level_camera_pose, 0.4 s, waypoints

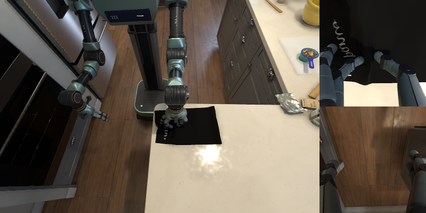R -459 757 346, 0 100 0, 100 0 -6, 126, tips 0 -75 146, 12 74 147, -12 74 147. L 23 654 251, 2 100 -7, 100 -3 -4, 42, tips 0 11 145, 12 -73 147, -12 -24 147. Camera 1586, -8 88 47, 100 9 0
R385689336500600500600500494126t500500500i500500500m500500500 L506663313502600493600497496042t500500500i500500500m500500500

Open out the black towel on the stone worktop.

L506664313504599491600495496040m500505499
